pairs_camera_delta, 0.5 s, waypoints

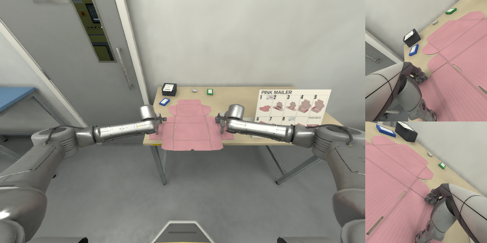R 253 35 835, 0 74 67, 0 -67 74, 84, tips 10 1 134, 25 101 135, 6 101 135, -11 102 131. L -163 38 832, 0 74 67, 0 67 -74, 85, tips 11 -1 134, 25 -102 135, 6 -102 135, -11 -102 131. Base. Head 0 45. Camera 637, 0 -70 -71

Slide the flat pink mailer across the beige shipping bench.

R: position x=-47 y=+35 z=-30 rotation rx=-0.9 ry=-0.3 rz=+0.0 grip=-1 thumb thumb_x=+0 thumb_y=+1 thumb_z=+0 index index_x=+0 index_y=-1 index_z=+0 middle middle_x=+1 middle_y=-1 middle_z=+1 ring ring_x=+0 ring_y=+0 ring_z=+0 | L: position x=-45 y=+33 z=-31 rotation rx=-0.6 ry=+0.0 rz=+0.0 grip=-1 thumb thumb_x=+0 thumb_y=+0 thumb_z=+0 index index_x=+1 index_y=+1 index_z=+0 middle middle_x=+0 middle_y=+1 middle_z=+1 ring ring_x=+0 ring_y=+0 ring_z=+0 | base forward=+0 left=+0 turn_left=+0.0
